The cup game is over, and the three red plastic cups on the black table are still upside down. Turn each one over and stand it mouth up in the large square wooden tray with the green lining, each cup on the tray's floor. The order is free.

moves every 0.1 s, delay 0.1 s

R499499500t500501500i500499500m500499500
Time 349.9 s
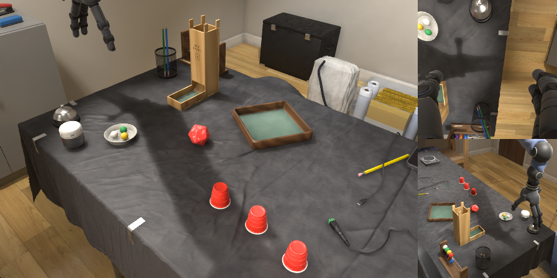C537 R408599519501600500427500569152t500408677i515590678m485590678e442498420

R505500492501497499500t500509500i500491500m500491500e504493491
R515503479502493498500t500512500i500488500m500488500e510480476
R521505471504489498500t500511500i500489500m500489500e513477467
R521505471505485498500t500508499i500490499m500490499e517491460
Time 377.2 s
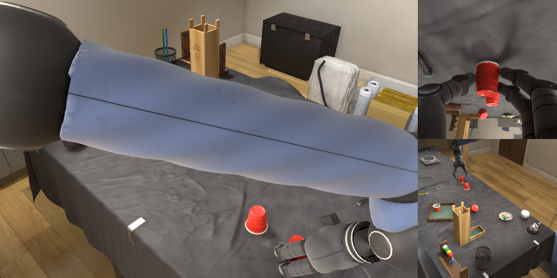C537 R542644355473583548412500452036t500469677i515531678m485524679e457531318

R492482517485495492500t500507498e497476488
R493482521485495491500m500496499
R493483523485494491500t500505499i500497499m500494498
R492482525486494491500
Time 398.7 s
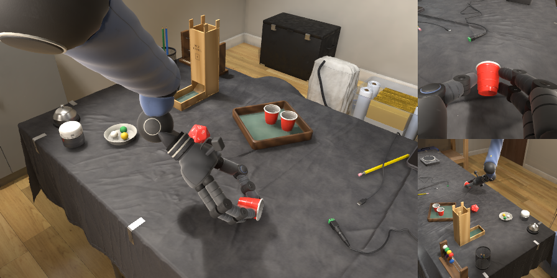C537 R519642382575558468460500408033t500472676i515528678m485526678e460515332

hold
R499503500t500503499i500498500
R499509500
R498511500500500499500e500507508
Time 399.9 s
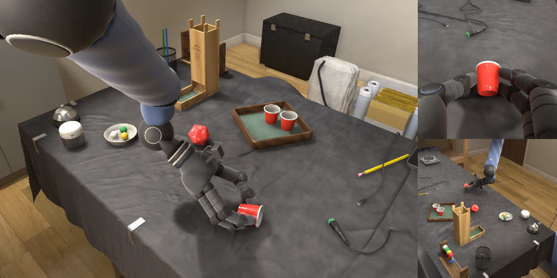C537 R520647382576557467460500408033t500472676i515528678m485526678e461517336

Rt500498500i500502500m500502500
Rt500497500i500504500m500504501
R498498499503500505500t500496500i500505500m500506501
R499498499506500513500t500490500i500509500m500514501e495493464
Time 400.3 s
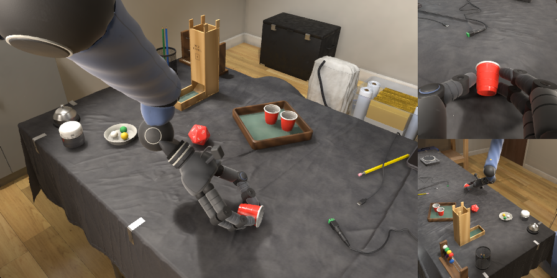C537 R520647382576557467460500408036t500469677i515530678m485526677e461517336

R500497498507500517500t500489500i500510500m500520501e491498452
R500497499508500517500m500521501
R502497499509500517500
R502497500509499517500m500503500
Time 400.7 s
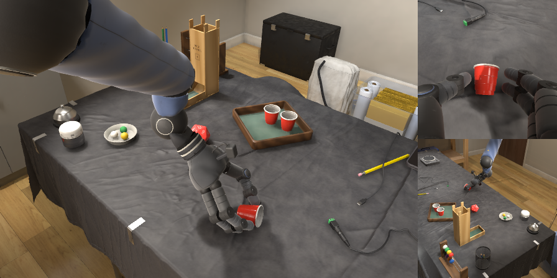C537 R520647382561574472460499408060t500459677i515540678m485541678e458515320

R501496500509499517500
R501496499509500517500m500498500
R502496498509500517500m500497500
R502496499508500517500m500497500
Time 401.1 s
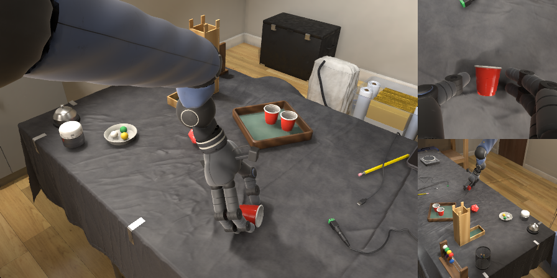C537 R520647382537592484460500408063t500457677i515542678m485544678e455513307

R502496499508500517500
R502496499508500517500
R502497498508500517500
R502498499508500517500
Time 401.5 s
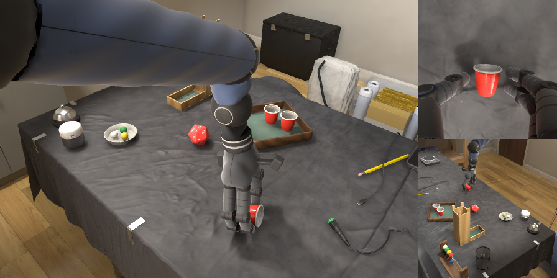C537 R521647381515599493460500408062t500457677i515542678m485542678e455513306

R502498499508500517500
R502498498508500517500
R502499498508500517500
R502500499508500517500e510508539
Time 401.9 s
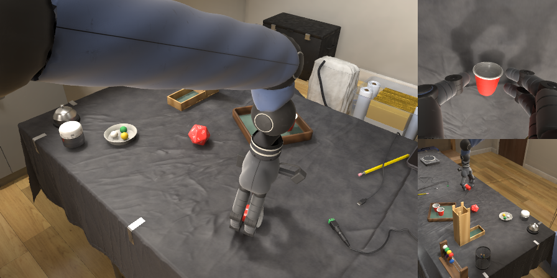C537 R522647381489599505460500408062t500457677i515542678m485542678e456515311

R502500499507500517500
R502499499507499517500
R501500499506500514500
R499500499504500510500
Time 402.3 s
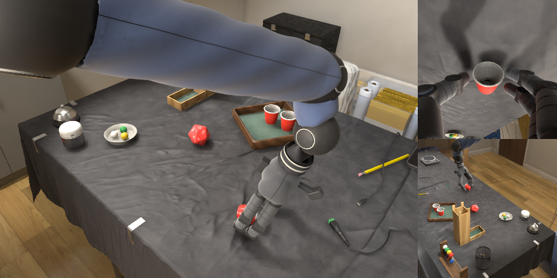C537 R522647381463592516460500408062t500457677i515541678m485542678e460519329

R497501499504500508500e503521556
R497502499504500508500e500522559
R498501500503500506500
R497500502
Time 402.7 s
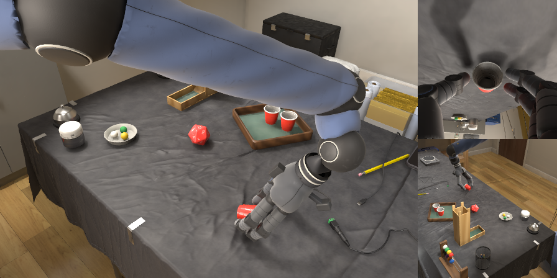C537 R523647380451584522460500408061t500457677i515541677m485542678e461525350

Re498513513
hold
Ri500498500
hold
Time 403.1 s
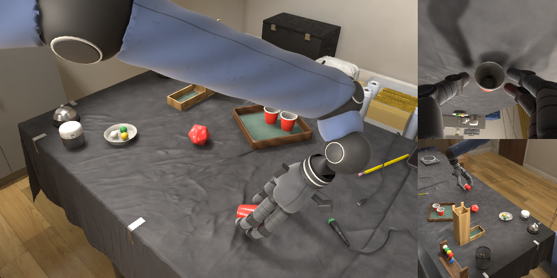C537 R523647381449583523460500408063t500457677i515543678m485542678e460528356

Rt500505500i500495500m500495500
hold
Rt500506500m500495500
Rt500506500i500495500m500495500
Rt500506500i500495500m500495500
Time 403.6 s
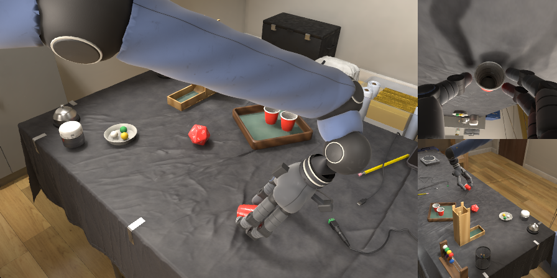C537 R523647381449583522460500408055t500462677i515541678m485538678e460528356

Rt500506500i500495500m500495500
Rt500506500i500495500m500495500
Rt500506500i500495500m500495500
Rt500506500i500495500m500495500
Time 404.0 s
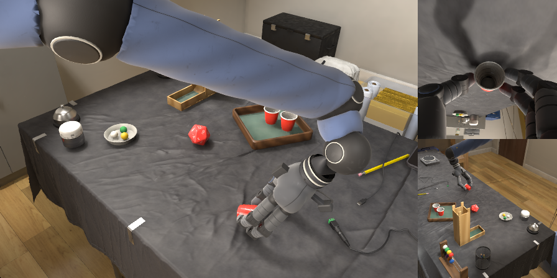C537 R523647381449583522460500408044t500469677i515539678m485532678e460528356

Rt500506500i500495500m500495500
Rt500501500i500495500m500500499
Ri500495500m500500499
R495499500499499498500i500494500e500500497
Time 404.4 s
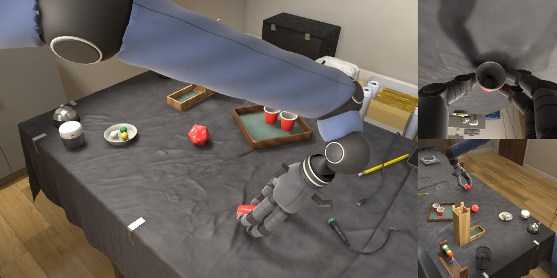C537 R523647381449583522460500408037t500474677i515536678m485529678e460528356

R495494503497496494500e502487481
R496488506496495491500t500503499i500500499e501478468
R498483514496494488500t500507498i500499499m500498500e500474467
R499481523495492485500t500508498i500498499m500497500
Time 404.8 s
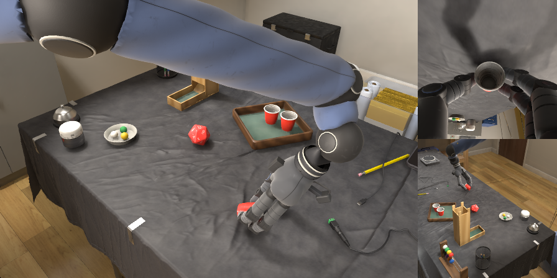C537 R523645382454587517464499407036t500473677i515532678m485530678e461521345

R501482532495492483500t500506498i500496499
R503483538495492483500m500495499e501488496
R504485543496492483500
R504487546497492484500t500504499
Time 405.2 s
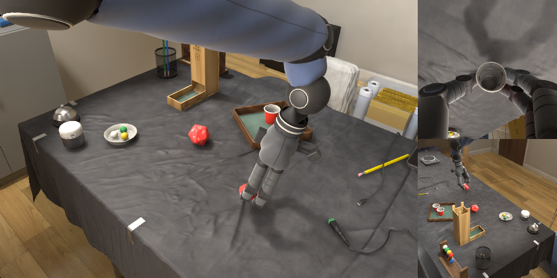C537 R525638398478597505478500403034t500476676i515533678m485530678e461509336

R504487549497492484500
R504488551498492483500
R505489551498492483500
R505491550499492483500
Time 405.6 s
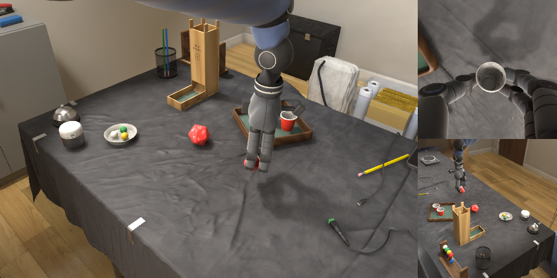C537 R528634417499600500489500401033t500475676i515533678m485530678e461505341

R505494551500491483500
R505495550500492483500e500497531
R505496549500492483500
R505498546501491483500
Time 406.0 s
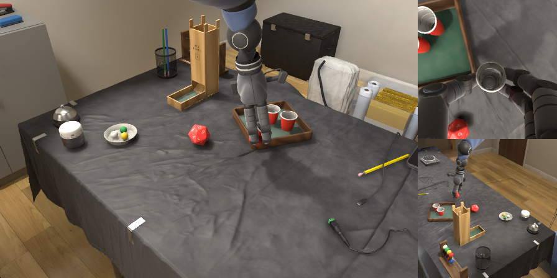C537 R531631440523597500501500400033t500475676i515533678m485530678e461502354

R504500541502491482500
R503502537502492482500
R502504531503492483500e500514510
R501507525503491483500e501518503
